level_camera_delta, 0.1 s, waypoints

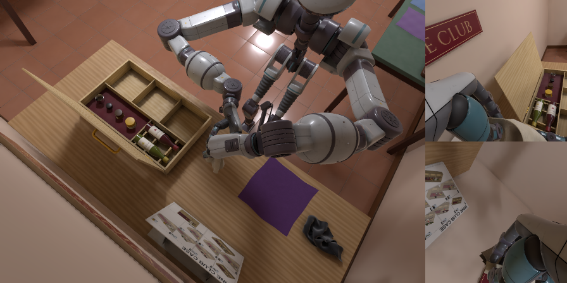R 85 962 423, -70 -17 -69, 70 0 -71, 9, tips 21 44 153, 30 73 154, 6 73 154. L 85 824 336, -5 97 25, 98 0 18, 0, tips 21 -50 151, 30 -69 153, 6 -68 153. Base. Camera 2197, 7 91 40, 100 -8 0

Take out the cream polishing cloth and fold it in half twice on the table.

R500500500499500500496t500502500i500500500m500500500 L500500500500501500500t502494498i500505498m500501500 B500500500
